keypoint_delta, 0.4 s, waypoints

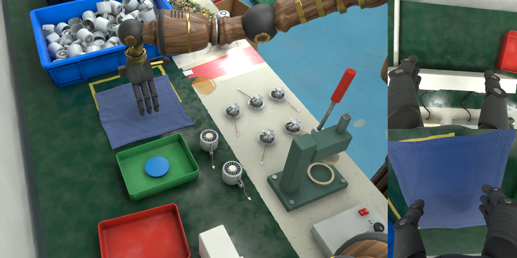R -175 795 828, 1 100 0, 36 0 -93, 115, tips 0 -68 145, 23 65 147, 0 65 147, -23 65 147. L 76 626 83, -36 92 -15, -39 0 92, 126, tips 0 76 145, 23 -74 147, 0 -74 147, -23 -74 147. Camera 857, -1 76 65, 100 2 0

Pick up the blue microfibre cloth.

R501544500495500508500499487t500493500i500509500m500509500r500509500 L500500500
